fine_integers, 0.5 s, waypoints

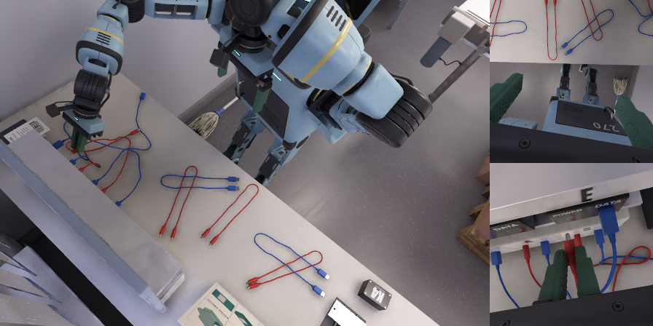R 660 -169 171, 50 11 -86, 21 -98 0, 12. L 341 133 519, 0 0 -100, 0 -100 0, 110. Base. Camera 685 452 1008, -42 -30 -86, -76 63 15
66010,-16941,17076,-29635,-3133,-8064,1157,34098,13318,51934,31412,5,-1,11000,0,0,0

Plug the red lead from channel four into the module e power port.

67014,-17277,17347,-29743,-3142,-7702,0,34067,13311,51966,31411,6,1,11000,-5,-1,0
